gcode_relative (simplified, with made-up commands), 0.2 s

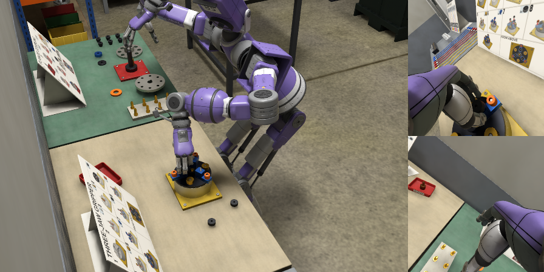R 422 -156 331, 0 0 -100, 100 0 0, 96, tips 15 -12 123, 21 106 124, 4 106 125, -13 107 122. L 485 356 121, 1 -2 -100, -27 -96 1, 32, tips 15 -24 124, 24 -70 125, 6 -70 125, -10 -41 66. Base. Camera 888 1447 1211, -32 -70 -64, -90 43 -2

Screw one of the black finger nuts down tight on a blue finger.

T2 G91 G1 X-0.2 Y-0.5 Z-0.9 A0.3 B-0.1 C11.5 S31.7
